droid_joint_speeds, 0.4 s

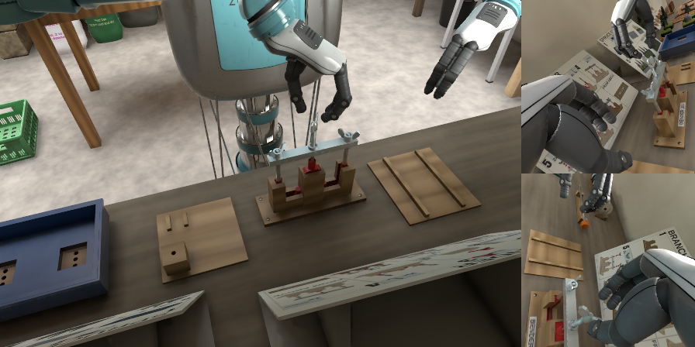R joints 100 28 -94 115 71 -56 39, 424 11 225, 0 0 -100, 58 81 0, 27, tips 14 26 124, 21 68 125, 4 67 125. L joints 99 84 -105 122 119 -32 -27, 403 236 208, 1 -37 -93, -66 69 -28, 40, tips 15 -19 125, 21 -75 126, 4 -74 125. Torso joints 362. Base. Camera 856 -161 565, -68 12 -72, 24 97 -6

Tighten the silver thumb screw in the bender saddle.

[-0.01, 0.05, 0.01, 0.03, 0.00, 0.01, 0.00, 0.73, 0.001, -0.005, 0.000, 0.000, 0.005, 0.000, 0.000, 0.005, 0.000, 0.00, 0.00, 0.00, 0.00, 0.00, 0.00, 0.00, 0.58, 0.000, 0.000, 0.000, 0.000, 0.000, 0.000, 0.000, 0.000, 0.000, 0.000, 0.000, 0.000, 0.000]
